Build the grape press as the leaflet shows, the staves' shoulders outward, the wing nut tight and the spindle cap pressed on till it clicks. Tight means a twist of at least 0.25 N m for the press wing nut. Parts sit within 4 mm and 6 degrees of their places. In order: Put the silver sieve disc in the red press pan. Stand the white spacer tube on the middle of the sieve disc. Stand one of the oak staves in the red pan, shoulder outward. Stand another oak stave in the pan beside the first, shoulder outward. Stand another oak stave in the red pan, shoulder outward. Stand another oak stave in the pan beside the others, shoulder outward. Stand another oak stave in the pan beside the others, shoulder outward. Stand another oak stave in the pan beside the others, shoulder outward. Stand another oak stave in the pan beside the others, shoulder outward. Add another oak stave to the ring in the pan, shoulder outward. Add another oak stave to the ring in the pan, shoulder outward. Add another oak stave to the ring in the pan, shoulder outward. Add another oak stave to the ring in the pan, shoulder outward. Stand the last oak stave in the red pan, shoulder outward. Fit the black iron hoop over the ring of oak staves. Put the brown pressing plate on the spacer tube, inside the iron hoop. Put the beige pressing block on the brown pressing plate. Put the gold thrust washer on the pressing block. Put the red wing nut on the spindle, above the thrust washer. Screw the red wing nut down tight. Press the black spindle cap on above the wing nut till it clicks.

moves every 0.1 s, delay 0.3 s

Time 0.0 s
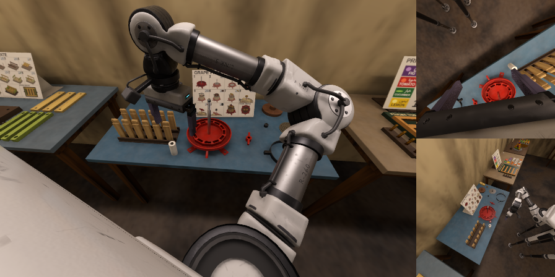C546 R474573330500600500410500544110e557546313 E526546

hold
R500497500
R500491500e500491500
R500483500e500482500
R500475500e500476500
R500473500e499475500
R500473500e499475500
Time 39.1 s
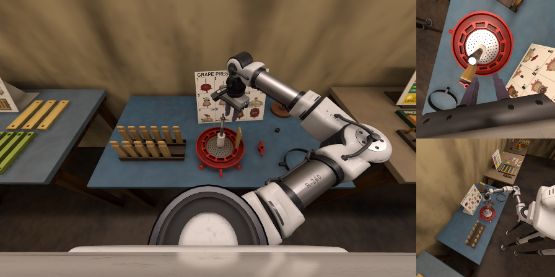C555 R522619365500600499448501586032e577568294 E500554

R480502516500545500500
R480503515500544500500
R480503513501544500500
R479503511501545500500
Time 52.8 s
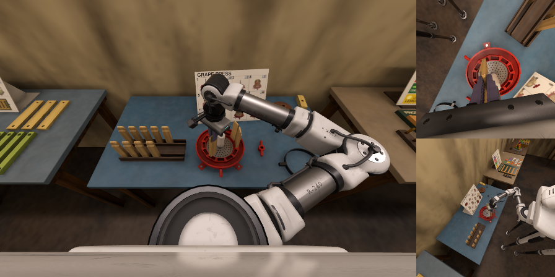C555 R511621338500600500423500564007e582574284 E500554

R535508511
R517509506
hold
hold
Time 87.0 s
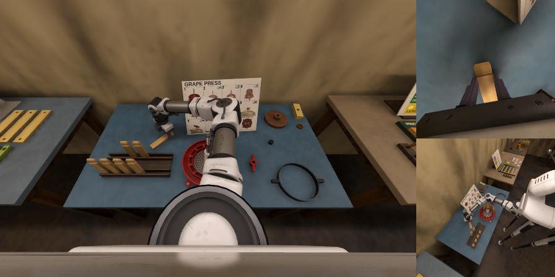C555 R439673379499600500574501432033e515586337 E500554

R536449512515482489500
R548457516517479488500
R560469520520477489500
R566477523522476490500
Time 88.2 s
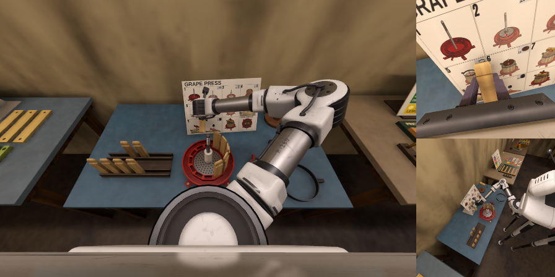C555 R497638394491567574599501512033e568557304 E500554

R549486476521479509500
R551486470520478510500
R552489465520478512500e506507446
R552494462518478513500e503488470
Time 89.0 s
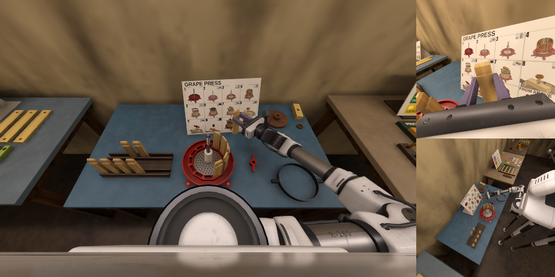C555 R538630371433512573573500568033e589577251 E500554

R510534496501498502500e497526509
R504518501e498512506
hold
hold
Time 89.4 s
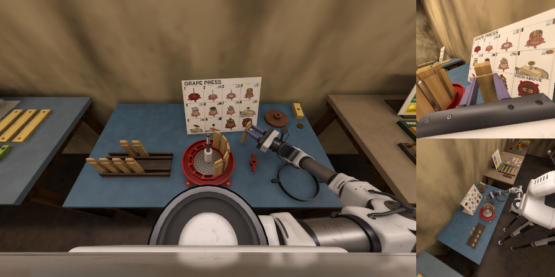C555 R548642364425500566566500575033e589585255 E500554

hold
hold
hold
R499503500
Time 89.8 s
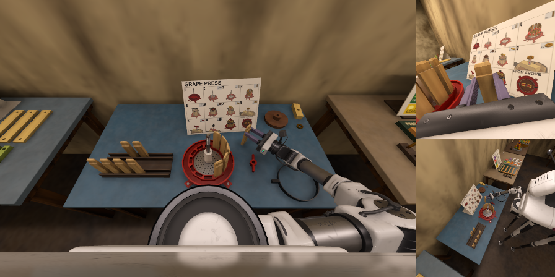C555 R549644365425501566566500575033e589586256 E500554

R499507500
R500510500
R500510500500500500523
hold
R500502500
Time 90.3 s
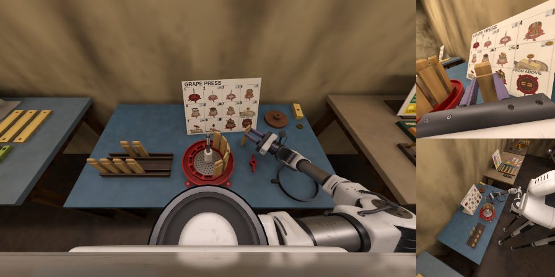C555 R548646365425501566566500575033e588587257 E500554

hold
hold
hold
hold
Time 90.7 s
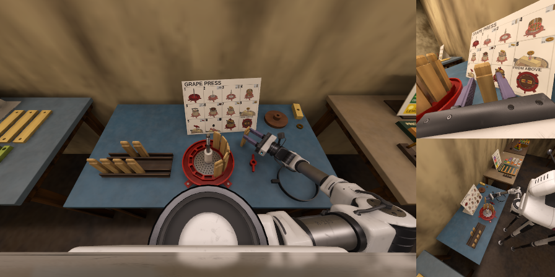C555 R548647365425501566566500575056e588589257 E500554

hold
R510500492
R519499483
R525500478
R521500481
R513501488
hold
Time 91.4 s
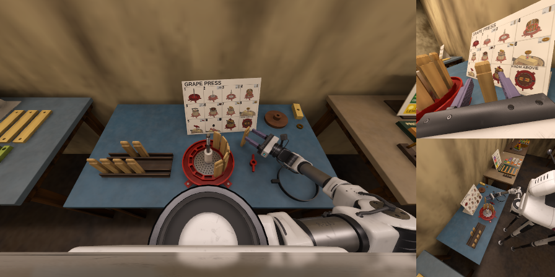C555 R553647360425501566566500575056e589587254 E500554

R500500500
hold
hold
B496498500
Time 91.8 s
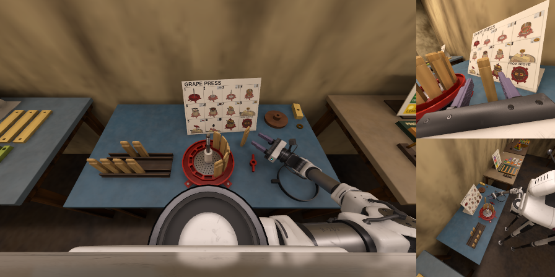C555 R558647356425501566566500575056e589586252 E500554

B486491500
B472482500
B461474501
B456470501
B459472501
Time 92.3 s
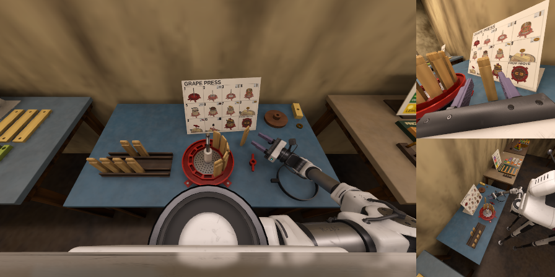C555 R558648356425501566566500575056e589586251 E500554

B467478500
B481488500
hold
hold
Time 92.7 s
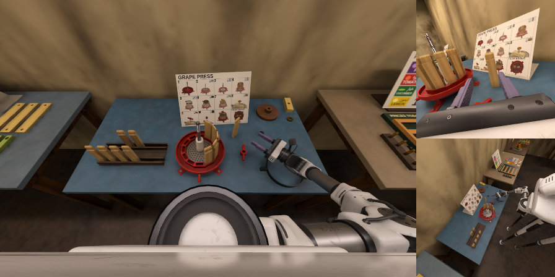C554 R558647357425500566566500575056e588586252 E500554

hold
hold
hold
hold
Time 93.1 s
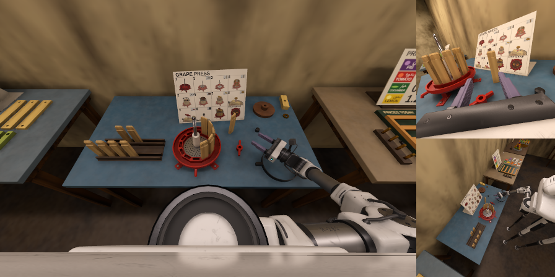C555 R558648356425501566566500575056e589586252 E500554

hold
hold
R500498501499501499476
R499492506495508495500
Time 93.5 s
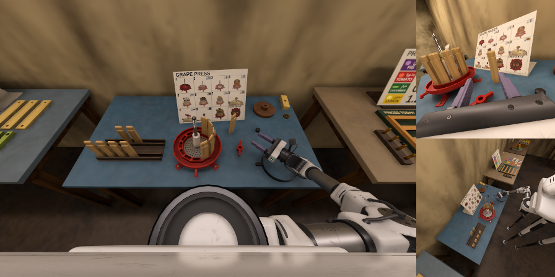C555 R558648356425501566566500575056e589586252 E500554

R497484512489516490500
R496480516483523486500e501440483
R495481517478526484500e497438487
R494485516476526486500e495455488
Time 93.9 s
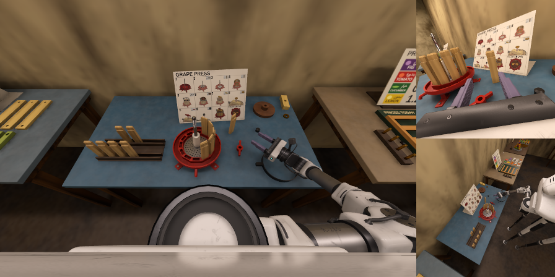C555 R557646358430507571571500570052e589579248 E500554

R493490514477525489500
R493489513478524491500
R493491512476524493500
R493492514474525495500
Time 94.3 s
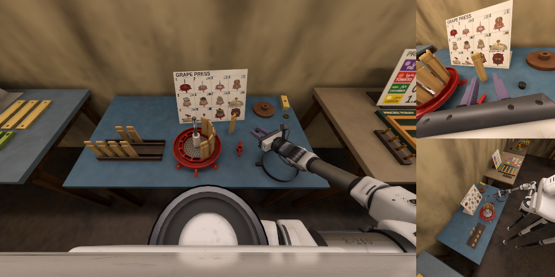C555 R555638365461540583591501542032e588561243 E500554

R492492516472527497500
R488492517470530499500
R484493518468533502500
R481495520467534506500
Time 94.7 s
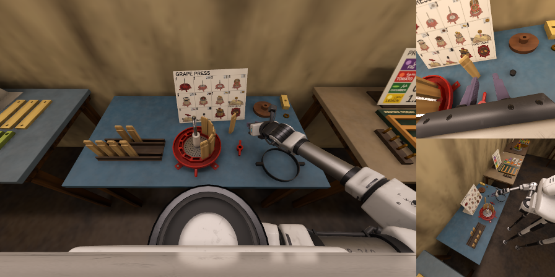C555 R552634370492569572600502509032e589565252 E500554

R478496521468534510500
R475495522469533514500
R473495522474528514500
R475500521483519510500
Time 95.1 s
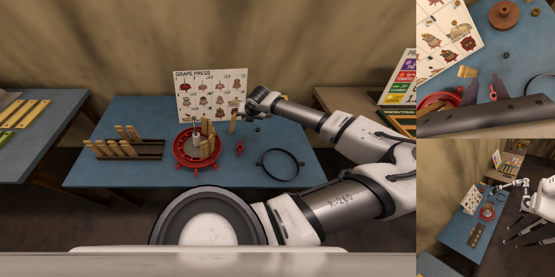C555 R545632377511593534594501465032e580555284 E500554

R482505516492510505500
R491505509497504502500
hold
hold
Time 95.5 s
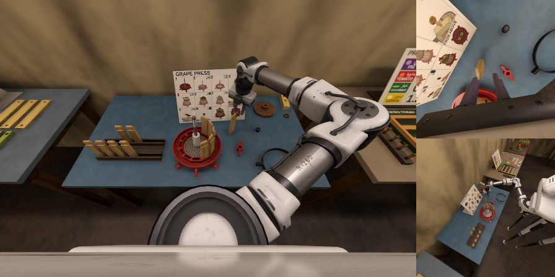C555 R535631386501600501576500435032e569559304 E500554

hold
hold
hold
R501500500
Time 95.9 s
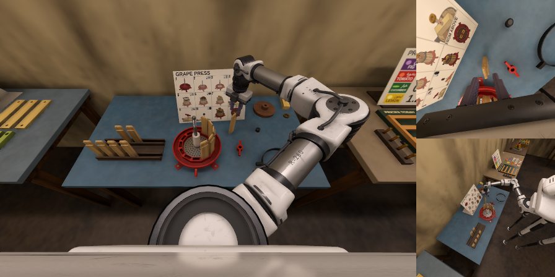C555 R534632387500600500575500434032e568559305 E500554

hold
R501500501
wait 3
R499514499
R498527499500501501500
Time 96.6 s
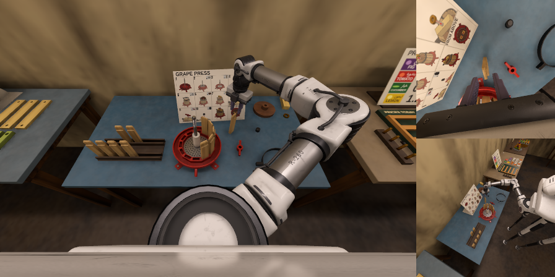C555 R534632387500600500575500434032e568560305 E500554

R498532499
R500524501
R500513501
hold
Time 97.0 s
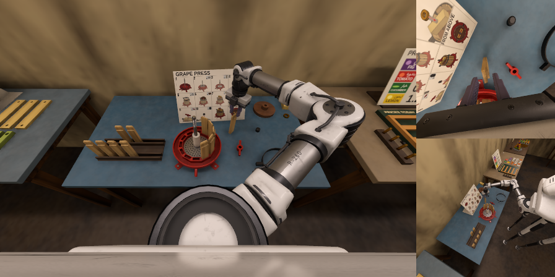C555 R533640387499600500574500433032e569564305 E500554

hold
R500500500500500500468
hold
hold
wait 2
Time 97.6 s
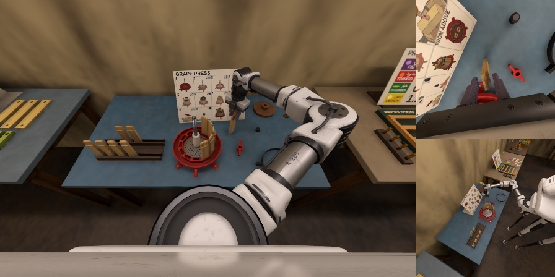C555 R534643387499600500574500433032e568565306 E500554

hold
hold
hold
R498488500500494500500
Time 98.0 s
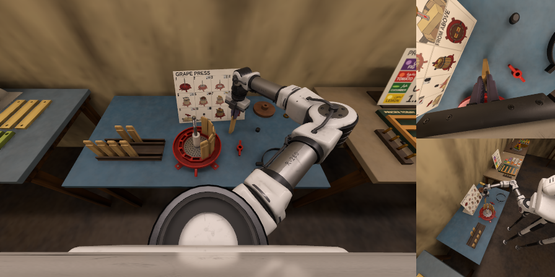C555 R534643387499600500575500433007e568565306 E500554

R494476501500486500500
R486468502500473500500
R477471503500463500500
R470477502500457500500
R467482502500455500500
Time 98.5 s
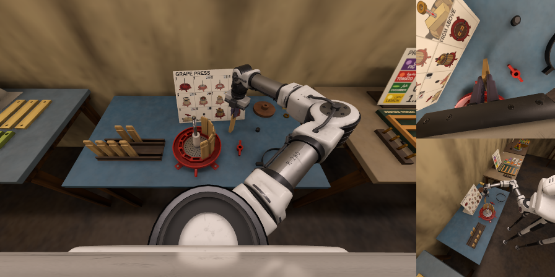C555 R532637388499600500582500443007e568562306 E500554

R466487502500455500500
R466489502500456500500
R464491501500456500500
R463491500500455500500
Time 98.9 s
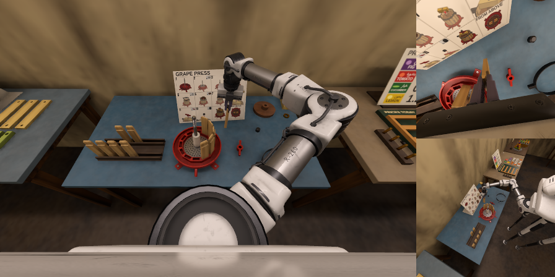C555 R520628388500600500600500499007e563560311 E500554

R464491499500455500500
R465492497500456501500
R464492494500456501500
R463493489500456500500
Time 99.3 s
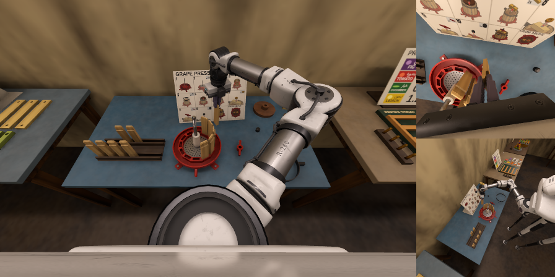C555 R506624389500600500582500558007e557559316 E500554

R467493480500456500500
R474494472500460501500
R483500471500472501500
R489506476500486500500
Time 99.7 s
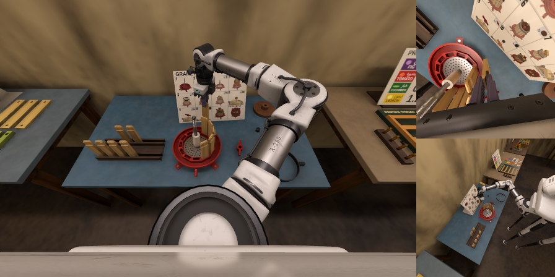C555 R491622385500600500534500594007e553559320 E500554

R495506487
R498503495
hold
hold
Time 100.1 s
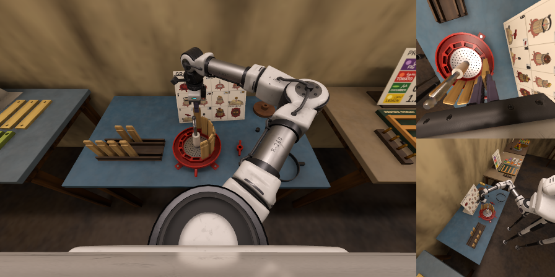C555 R485622375500600500500500600007e555560318 E500554

hold
R500504501
R499509501501500500500
R499512500
R499512499
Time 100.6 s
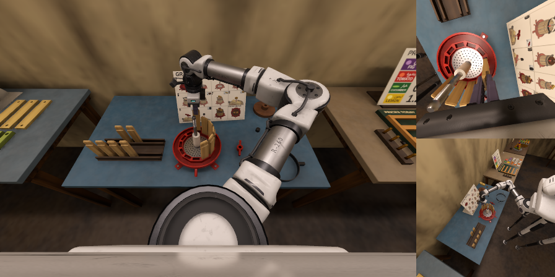C555 R485622374500600500501500600007e555560318 E500554

R500512499
R500512500
R500512500
R499511500
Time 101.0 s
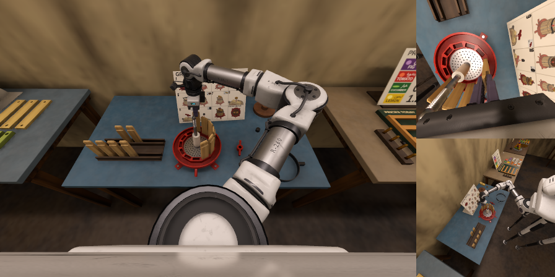C555 R484627375500600501501499600007e555562319 E500554

R499507500
hold
hold
hold
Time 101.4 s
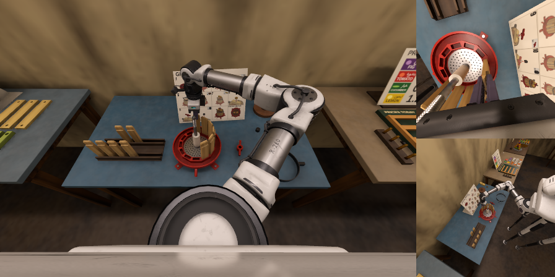C555 R484632374500600501501499600007e555564319 E500554

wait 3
R499500500
hold
hold
R499500500500500501525
R499499500
R499499501
R499497501
R500488500
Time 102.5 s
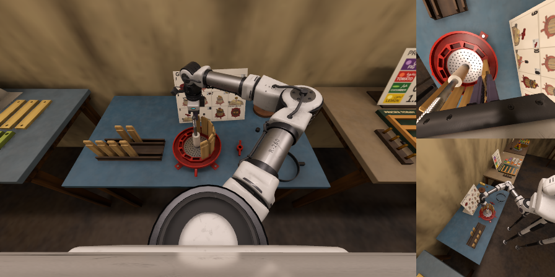C555 R484632374501600500501500600007e555564319 E500554

R497477498
R482476492
R463484486
R446493479
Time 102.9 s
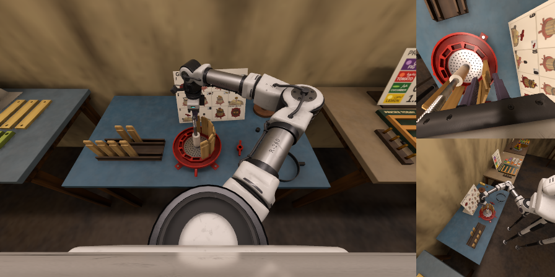C555 R483627374500600501501499600032e555562319 E500554

R437497475
R433497472500499500500
R431496473
R430496474
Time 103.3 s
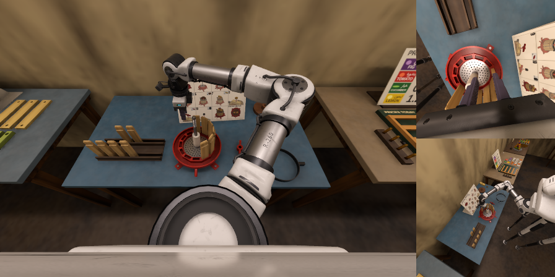C555 R465623367500600501500499600032e545559325 E500554

R429497474
R430498474
R432499474
R433506474
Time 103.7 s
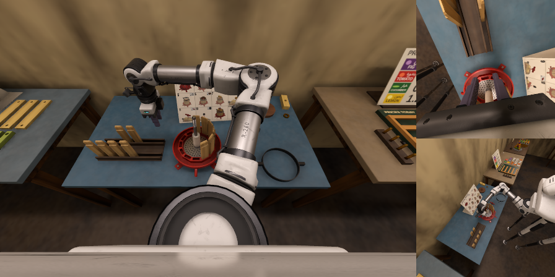C555 R437621356500600501500499600032e524557334 E500554

R436515475
R450523481499500501500
R468525489
R486518496
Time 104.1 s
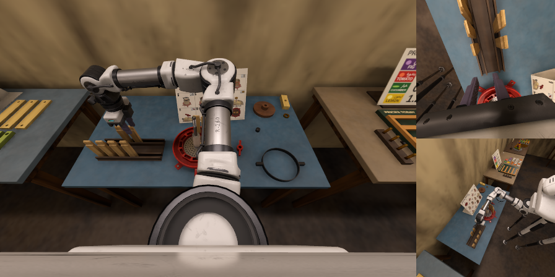C555 R410624346500600500500500600032e499558338 E500554

hold
R500501500
hold
hold
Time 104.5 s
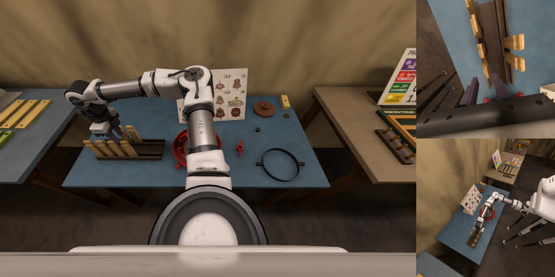C555 R401631343500600500500500600032e491562338 E500554

R499514501501500499500
R499526502
R499530503
R500522503
R501512502
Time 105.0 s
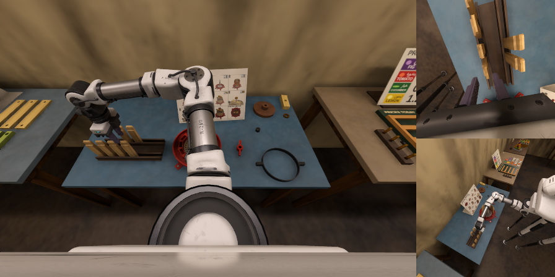C555 R401634343500600500500500600032e490565338 E500554

hold
hold
R500500500500500500468
hold
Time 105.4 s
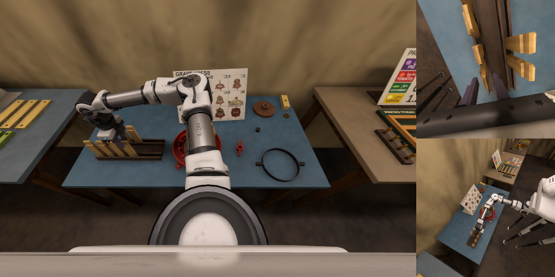C555 R401642344501600500500500600032e490567339 E500554

hold
hold
hold
hold
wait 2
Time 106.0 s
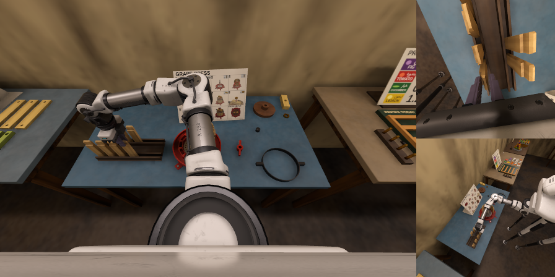C555 R401642344501600501500499600007e490567339 E500554

R500484501
R502468501
R512457500
R526460498
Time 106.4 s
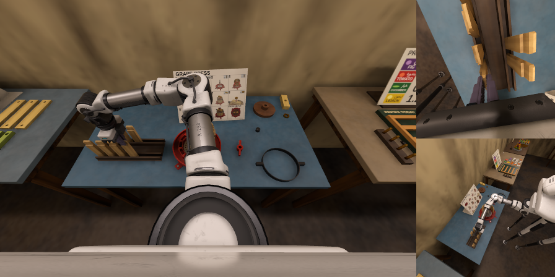C555 R401640344501600500500500600007e490567338 E500554

R545469494e548483498
R560479490e562487495
R570487488e571490490
R572492489499501500500e571492484
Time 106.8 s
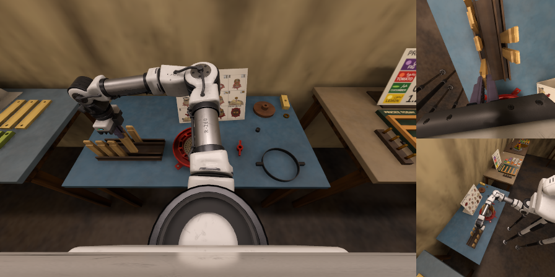C555 R411625343500600501500499600007e501558338 E500554

R572495490e571497479
R571497492
R571498492
R571498492
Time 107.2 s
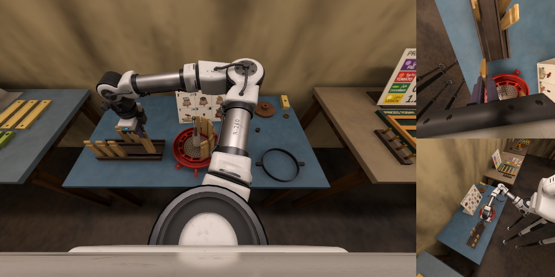C555 R438621339499600501501499600007e529556332 E500554

R571499491
R568501490
R555506491
R539509495
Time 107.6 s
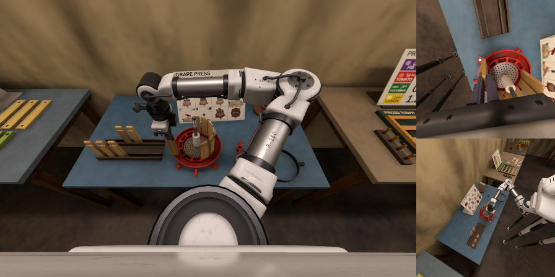C555 R467620336499600501501499600007e555556317 E500554

R520508498
hold
hold
hold
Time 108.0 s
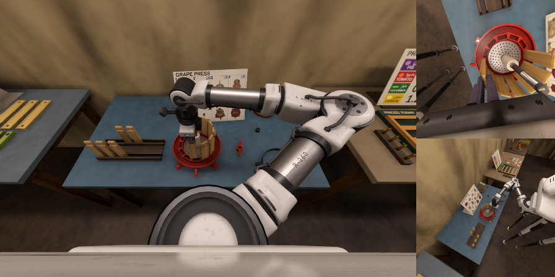C555 R484623333500600500501500600007e569558303 E500554

R500505501
R500510501
R500512501
R500511500
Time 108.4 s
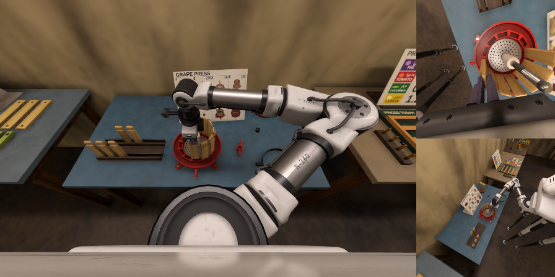C555 R484623333500600500501500600007e569558304 E500554

R501511500
R501511501
R501515501
R501519501500500499500
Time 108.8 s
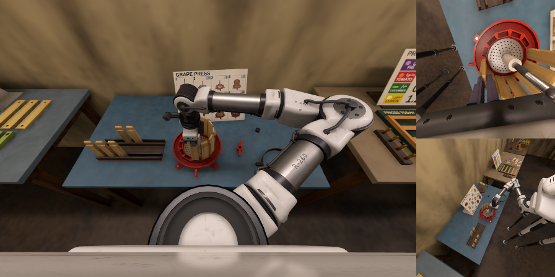C555 R484627333500600500501500600007e569560304 E500554

hold
R499516501
R500501501500500500500
hold
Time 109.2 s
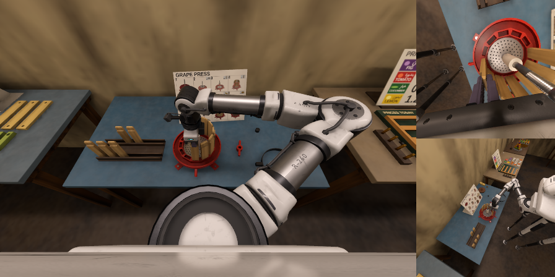C554 R484629334500600500500500600006e569561305 E500554

hold
hold
hold
R500490501
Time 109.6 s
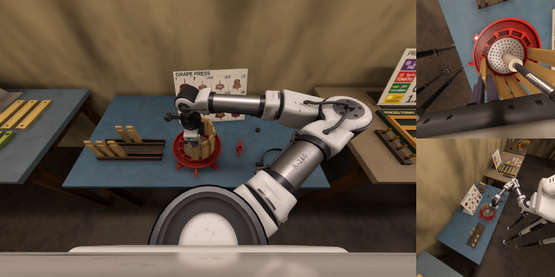C555 R484629334500600500500500600007e569560304 E500554

R500481501
R500483500
hold
R500499500
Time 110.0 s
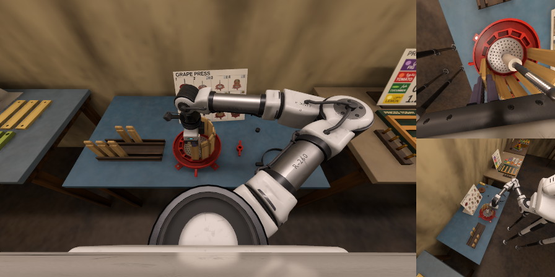C555 R484625334500600500500500600007e569559303 E500554

hold
hold
R499505499
R499511499
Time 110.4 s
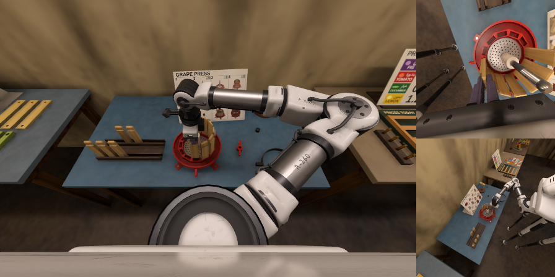C555 R484623334500600500500500600007e569558303 E500554

R500514499501500499500
R500513500
R500513500
R500514500
